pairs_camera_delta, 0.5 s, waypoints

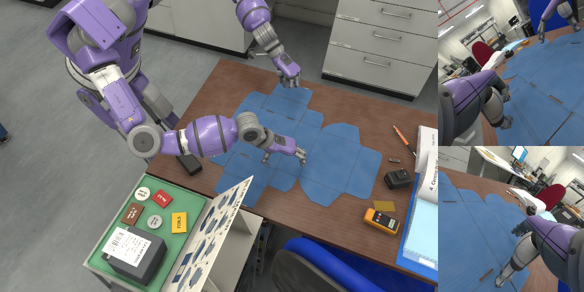R 207 41 1180, 11 59 80, 99 -9 -7, 96, tips 15 -12 123, 21 105 124, 4 107 126, -13 107 121. L 260 -210 1356, 17 68 71, -70 -42 57, 5, tips -1 -20 121, 20 -36 72, 6 -43 75, -10 -41 66. Base. Camera 1771, -4 -60 -80

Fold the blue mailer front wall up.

R: position x=+0 y=+64 z=-43 rotation rx=+0.3 ry=+12.9 rz=+15.5 thumb thumb_x=+0 thumb_y=+0 thumb_z=+0 index index_x=+0 index_y=+0 index_z=+0 middle middle_x=+0 middle_y=+0 middle_z=+0 ring ring_x=+0 ring_y=+0 ring_z=+0 | L: position x=+51 y=+34 z=-20 rotation rx=+2.1 ry=-0.5 rz=+2.5 grip=-1 thumb thumb_x=+0 thumb_y=+0 thumb_z=+0 index index_x=+0 index_y=+0 index_z=+0 middle middle_x=+0 middle_y=+0 middle_z=+0 ring ring_x=+0 ring_y=+0 ring_z=+0 | base forward=+0 left=+0 turn_left=+0.0
